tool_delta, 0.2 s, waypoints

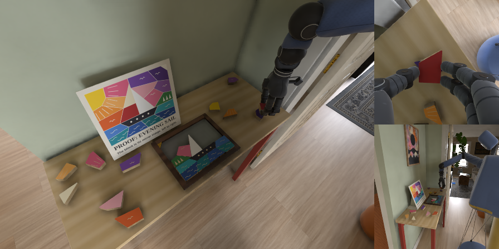R 373 556 528, 11 99 2, -6 3 -100, 37, tips 0 -43 177, 15 16 178, -15 17 179. Base. Camera 629, 5 80 60, 100 -7 0

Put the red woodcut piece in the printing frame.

R463528493501500488485t500507499i500494498m500495498
